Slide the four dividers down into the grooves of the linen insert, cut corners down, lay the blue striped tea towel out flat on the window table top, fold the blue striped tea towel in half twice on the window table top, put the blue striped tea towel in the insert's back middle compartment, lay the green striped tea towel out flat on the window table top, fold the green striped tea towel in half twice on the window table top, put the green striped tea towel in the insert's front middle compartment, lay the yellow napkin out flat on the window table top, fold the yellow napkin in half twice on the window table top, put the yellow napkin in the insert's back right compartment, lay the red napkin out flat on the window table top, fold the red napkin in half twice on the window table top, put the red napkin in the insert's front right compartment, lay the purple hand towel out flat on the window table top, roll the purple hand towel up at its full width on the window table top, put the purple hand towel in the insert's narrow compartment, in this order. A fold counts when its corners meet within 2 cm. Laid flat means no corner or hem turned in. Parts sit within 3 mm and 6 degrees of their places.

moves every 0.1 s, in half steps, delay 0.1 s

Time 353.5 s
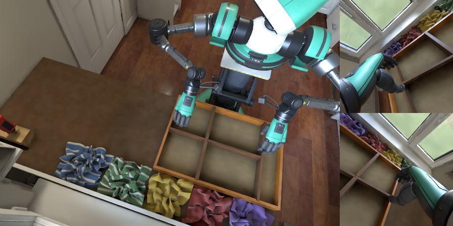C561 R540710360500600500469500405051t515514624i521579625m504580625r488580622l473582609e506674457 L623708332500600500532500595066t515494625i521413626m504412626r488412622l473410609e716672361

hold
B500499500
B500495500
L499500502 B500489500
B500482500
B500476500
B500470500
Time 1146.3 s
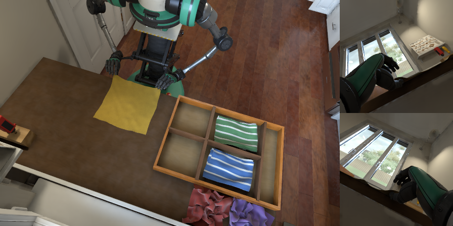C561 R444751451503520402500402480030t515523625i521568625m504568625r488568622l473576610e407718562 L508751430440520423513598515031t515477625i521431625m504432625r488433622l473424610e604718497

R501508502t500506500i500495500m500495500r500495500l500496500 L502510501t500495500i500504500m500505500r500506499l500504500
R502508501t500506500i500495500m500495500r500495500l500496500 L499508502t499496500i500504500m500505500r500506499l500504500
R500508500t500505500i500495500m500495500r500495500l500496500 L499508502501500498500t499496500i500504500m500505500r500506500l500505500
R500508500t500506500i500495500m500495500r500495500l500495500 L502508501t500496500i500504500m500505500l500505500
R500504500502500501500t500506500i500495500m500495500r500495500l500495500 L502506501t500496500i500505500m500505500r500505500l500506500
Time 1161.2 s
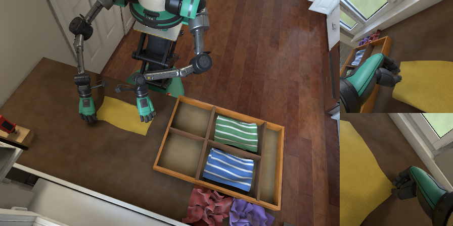C561 R424755382500600499512499401008t515536625i521558625m504558625r488559622l473561609e402701488 L489742375500600500471500596008t515465624i521442625m504442626r488441621l472439609e561700433

hold
hold
L499500502
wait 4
R500500500
R500502500
L500498500
R499502502
R501504502
R501504504
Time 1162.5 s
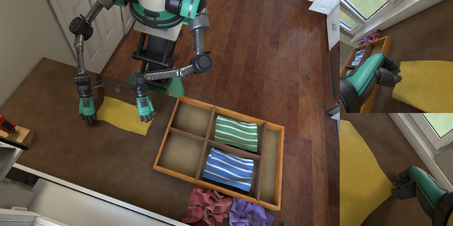C561 R424755382500600499512499401008t515536625i521558625m504558625r488559622l473561609e402701488 L489742376500600500471500596008t515465624i521442625m504442626r488441621l472439609e561700433

R501504504t500499500
R501504504
R501504504t500498500
hold
Rt500497500
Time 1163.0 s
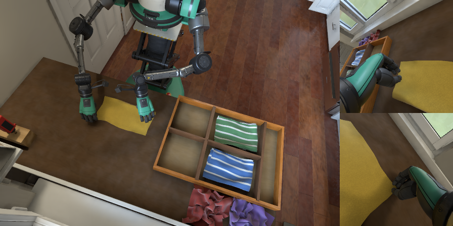C561 R424755382500600499512499401006t515537624i521558625m504558625r488559622l473561609e402702489 L488742376500600500471500596008t515465624i521442625m504442626r488441621l472439609e561700433

R499502502
Rt501496501
Rt501497501r500498500l500498500
Rt501503499i500498499m500499499r500495500l500494500
Rt501508498i500496499m500498499r500495500
R500496500t501508498m500498499
R500486500t501507498i500497499m500498500
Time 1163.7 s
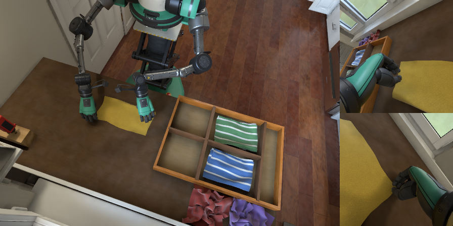C561 R424756383500600499512499401001t516540623i521556624m504557624r488554622l473556609e401702489 L488742376500600500471500596008t515465624i521442625m504442626r488441621l472439609e561700433

R502474501m500498500r500499500
R503466503500496500500t499492502i500503501m500502501r500505500l500505500
R500500500500500500500t499492503
hold
hold
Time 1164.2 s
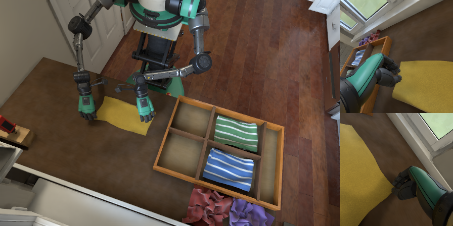C561 R424753383500600499512500401006t515537624i521557625m504558625r488558622l473560609e401701489 L489742376500600500471500596008t515465624i521442625m504442626r488441621l472439609e561700433

Rl500501500
hold
hold
R499494502
R499486502
R501474502500496500500
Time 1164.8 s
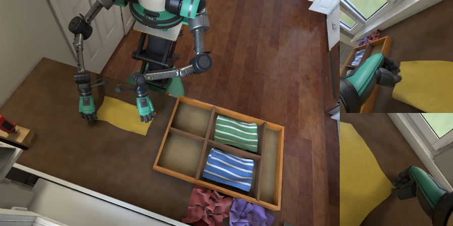C561 R424752383500600499512499401008t515535625i521558625m504558625r488559622l473561609e401701489 L488742376500600500471500596008t515465624i521442625m504442626r488441621l472439609e561700433

R506468508500490500500
R511472513500480500500
R513482518500472500500
R517490521500468500500
R518492524502468501500
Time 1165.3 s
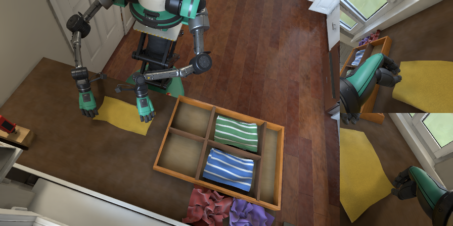C561 R426747386500600499527499404008t515535625i521558625m504558625r488559622l473561609e399699491 L488742376500600500471500596008t515465624i521442625m504442626r488441621l472439609e561700433

R516492523502468501500
R515492521502468501500
R515492519501466498500
R517492519501466498500
R515494519502470501500
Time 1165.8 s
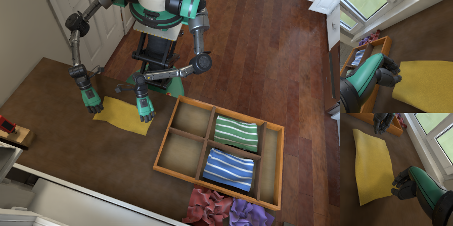C561 R431745391500600499554500416008t515535625i521558625m504558625r488559622l473561609e397699492 L488742376500600500471500596008t515465624i521442625m504442626r488441621l472439609e561700433

R514494516502476501500
R511494512500482500500
R507498510500486500500
R504500507
hold
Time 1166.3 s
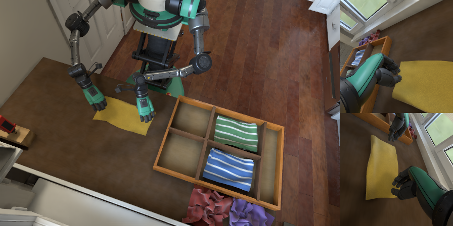C561 R434744395499600500569501427008t515535625i521558625m504558625r488559622l473561609e397699492 L488742376500600500471500596008t515465624i521442625m504442626r488441621l472439609e561700433

hold
R497500497501506498500t500499500i500501500m500501500r500501500
R494500492499512498500t500494500i500507500m500507500r500507500l500506500
R491500487496518499500t500489500i500511500m500511500r500509500l500509500
R489500487494524500500r500509500l500509500e491498508
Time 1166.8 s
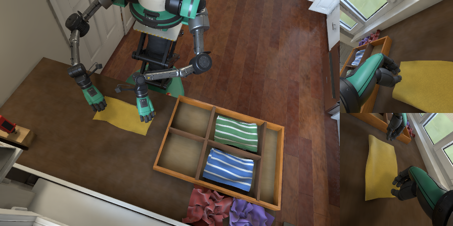C561 R433744394500600499565499424015t515532625i521562625m504562625r488563622l473565609e397699492 L488742376500600500471500596008t515465624i521442625m504442626r488441621l472439609e561700433

R488500484492530498500
R487502482492534498500
R485504479492536498500
R486504477492536498500
R486504477492536498500
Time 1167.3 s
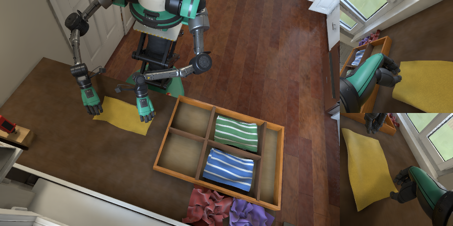C561 R429745388501600493538493408030t515524625i521569625m504569625r488570622l473571609e396700494 L488742376500600500471500596008t515465624i521442625m504442626r488441621l472439609e561700433

R486504477492536500500
R485504479492536500500
R485504479492536500500
R486504477492536498500
R488502478492536498500
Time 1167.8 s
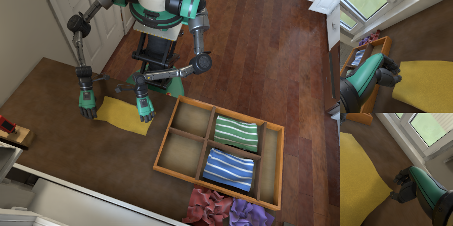C561 R425746383499599487509487401030t515524625i521569625m504569625r488570622l473571609e398702494 L488742376500600500471500596008t515465624i521442625m504442626r488441621l472439609e561700433

R486502477492536500500
R486504477494536500500e518508487
R485508479494536498500
R487512480492534498500
R489520487494524500500
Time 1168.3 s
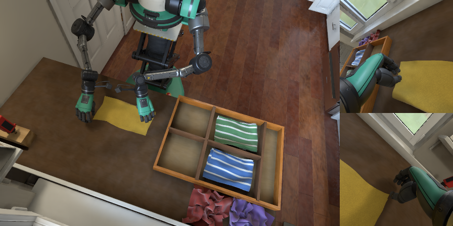C561 R421747376496598482477481404030t515524625i521569625m504569625r488570622l473571609e403705491 L488742376500600500471500596008t515465624i521442625m504442626r488441621l472439609e561700433

R496524493498512501500
R501524498
R502518501
hold
R502502501
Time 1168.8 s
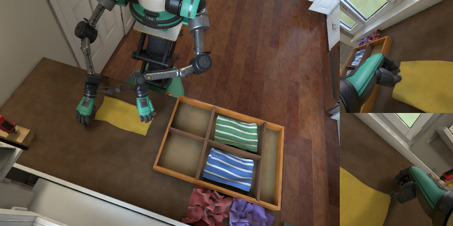C561 R420753375494598480469479407030t515524625i521569625m504569625r488570622l473571609e406708490 L488742376500600500471500596008t515465624i521442625m504442626r488441621l472439609e561700433

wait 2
R498500499
R498502499
R498504499
R500506500
R501504498
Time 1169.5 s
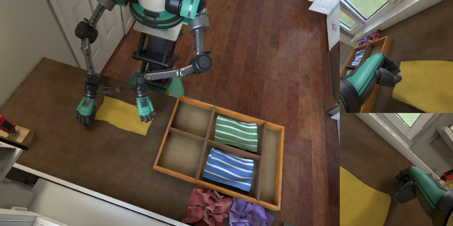C561 R420753375494598480470479407030t515524625i521569625m504569625r488570622l473571609e407708489 L488742376500600500471500596008t515465624i521442625m504442626r488441621l472439609e561700433

R501502498
hold
hold
hold
R500502500
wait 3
R500500500
hold
R499500502
R501500504
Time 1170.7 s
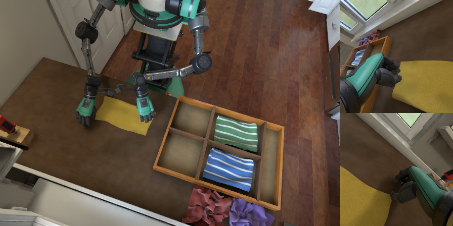C561 R420754374494598481470480407030t515525625i521569625m504569625r488570622l473571609e407708489 L488742376500600500471500596008t515465624i521442625m504442626r488441621l472439609e561700433

R501502504t500499499
R502502507
R502500507
R502500507
R500500506t500498501
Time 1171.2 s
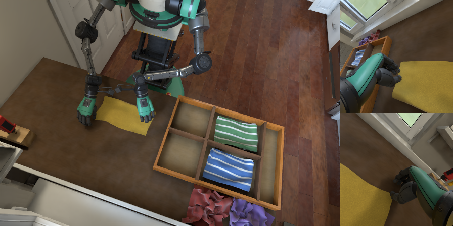C561 R421754376494598480470479407029t515525623i521569625m504569625r488570622l473571609e407709490 L488742376500600500471500596008t515465624i521442625m504442626r488441621l472439609e561700433

R500502506
R501502504
R501502504
R501502502
Rt500497501
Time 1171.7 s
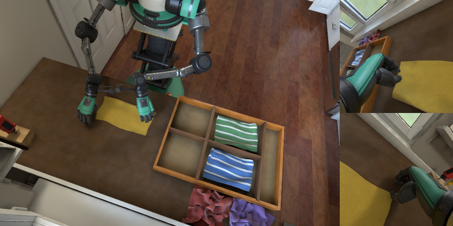C561 R421754377494598480470479407029t515525624i521569625m504569625r488570622l473571609e406709491 L489742376500600500471500596008t515465624i521442625m504442626r488441621l472439609e561700433

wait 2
R500492500t500496501
R500484500
R500470500
R502462499t500501499
R501462498t500502499
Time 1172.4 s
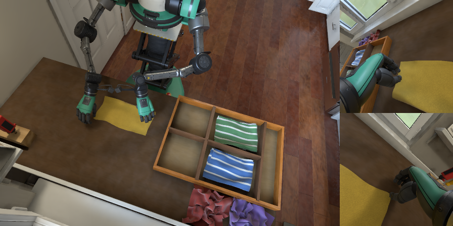C561 R421749377494598480469479407032t515522625i521569625m504569625r488570622l473571609e405708491 L488742376500600500471500596008t515465624i521442625m504442626r488441621l472439609e561700433

R500472500
R500486500
hold
R500498500
hold
Rt500502500i500498500m500497500r500497500l500497500
R501500504500496500500t500508500i500493500m500492500r500491500l500492500 L500500500
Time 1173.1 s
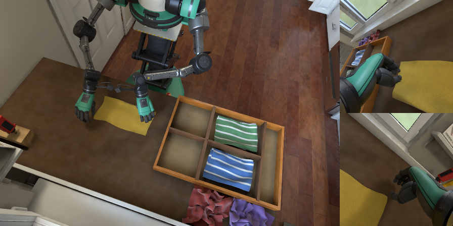C561 R421746377494598480470479407030t515524624i521569625m504569625r488570622l473571609e404707491 L488742376500600500471500596008t515465624i521442625m504442626r488441621l472439609e561700433

R504498507502488501500t500506500i500494500m500495500r500495500l500495500 L499502502
R507498512504482501500t500507498i500497499m500498499r500495500l500495500 L499506502
R509498513504476501500t500500501i500499500m500498500l500498500 L499508502
R510498515506472502500t500502501i500497501m500496501r500496500l500496500 L501510502
R510498515508468502500i500498501 L501510504
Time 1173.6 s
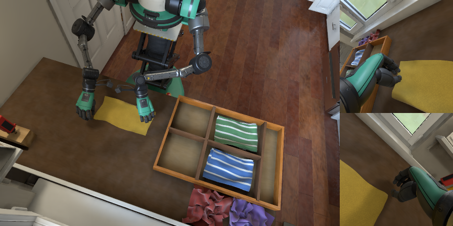C561 R423746379495598482483481403017t515531624i521563625m504562625r488561622l473563609e401706493 L488743376500600500471500596008t515465624i521442625m504442626r488441621l472439609e561701433

R513498518508466500500t500503500i500498500m500499500 L501510504
R513500520506464500500t501512496i500494498m500496498 L501512502
R515500521506464500500t500502500i500498500m500499500 L501512502
R513500520508466502500t500505498i500497499m500498499 L499512502
R513498518508466502500t500508497i499496498m500497499 L499510502
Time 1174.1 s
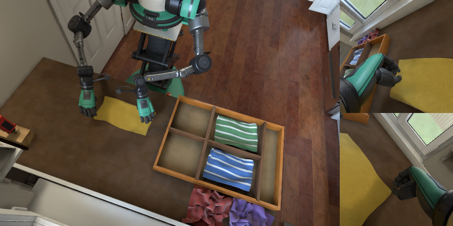C561 R426746384498599487511487401003t516539623i521557625m504558625r488559622l473561609e398703495 L489746376500600500471500596008t515465624i521442625m504442626r488441621l472439609e561702434

R512498518506466500500t500497501i500501500m500501500e490482499 L499510504
R512498518506466500500m500501501e490484497 L499510504
R512496518508466500500m500502501 L499512504
R513498518508466502500 L501514504
R514496516508466502500 L501510502
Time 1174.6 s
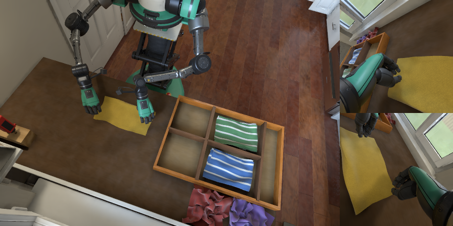C561 R429746389500600493541494409007t515536624i521558625m504558625r488559622l473561609e396700494 L488749377500600500471500596008t515465624i521442625m504442626r488441621l472439609e561703434

R515500519508466500500 L501510502
R513502518506466500500 L501512504
R514518516506472502500 L499512504
R517532515504480501500 L499512502
R515538513504490501500 L500510500
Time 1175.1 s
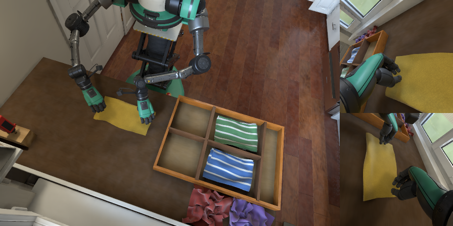C561 R433748394500600499567500425008t515535624i521558625m504558625r488559622l473561609e397700492 L488753378500600500471500596008t515465624i521442625m504442626r488441621l472439609e561704435

R510534509 L500508500
R507528506500500500500 L499504502
R505520504 L501502502
hold
hold
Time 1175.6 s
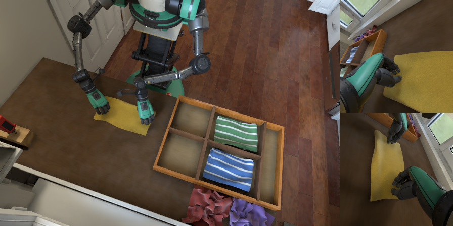C561 R435755396500600500569500427008t515535624i521558625m504558625r488559622l473561609e399702493 L488754378500600500472500596008t515465624i521442625m504442626r488441621l472439609e561705436

L500500500
R499500502
hold
R500502500 L500500500
R500502500 L500502500
R502504501 L500504500
L500504500
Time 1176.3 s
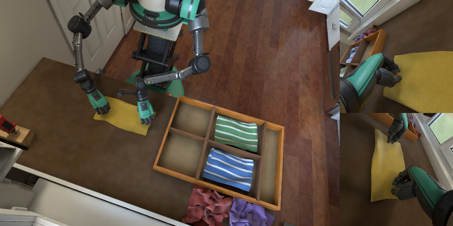C561 R436755396500600500569500427008t515535624i521558625m504558625r488559622l473561609e399702493 L488755378500600500471500596008t515465624i521442625m504442625r488441621l472439609e561705436

R500504500t499500500 L499504502
R499504502 L500504500
R502504507500504500500 L498506499501504498500
R505504512500508500500 L497504497502510499500
R507504521500514500500 L493504494502516501500
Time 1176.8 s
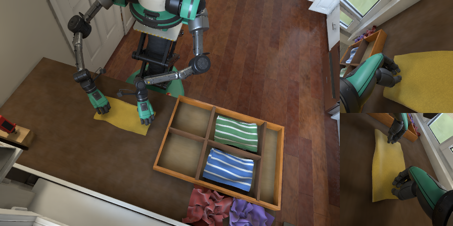C561 R436755397500600500567500426007t514536624i521558625m504558625r488559622l473561609e398703493 L488755378500600500473500596008t515465624i521442625m504442625r488441621l472439609e561705436

R509504526500518500500t502499501 L493504490500518500500
R510504532500522500500 L491504489500522500500m500498501
R513504535502524501500t502498501 L491504489500526500500t500499500i500498501
R514504537502524499500 L489504488500526500500
R517504536501526498500t502497501 L489504488500526500500
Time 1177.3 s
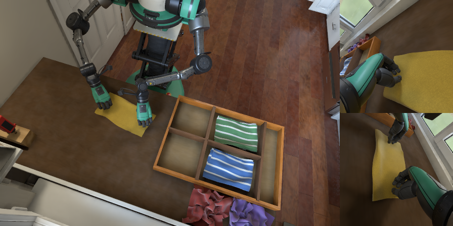C561 R439755404499600500553500415006t514537624i521558625m504558625r488559622l473561609e394704500 L486755376501600500491500600007t515465624i521443625m504443625r488441621l472439609e562704435

R517504534500526500500t502496500 L487502488502526501500i501497501m500498501
R517504534500526500500 L486502490502528501500
R520504533502526501500 L484504491500528500500m500497501
R522504533502528501500t501496501 L484504491500528500500i500497501
R522504531500526500500t501501500m500499500r500495500l500495500 L483504493500526500500
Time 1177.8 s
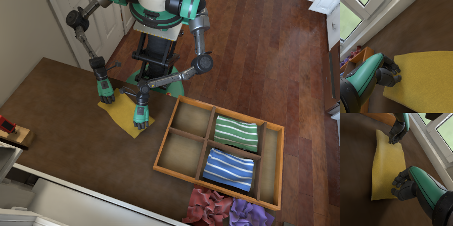C561 R443755412499600500532500405008t515535624i521558625m504558625r488559622l473561609e392706508 L483755373501600501515499599007t515464624i521442625m504442625r488441621l472439609e563703435

R523504529501526498500t501506498i500498499m500498499 L483504495500526500500
R523504529501526498500t501510497i499496499m500497499 L480504496499526502500
R525504528502528501500m500498499 L480502496501528502500
R526502526502528501500 L480502498502528501500m500499501
R526502526500526500500t499492503i501503501m500503501r500505500l500505500 L480504498500526500500
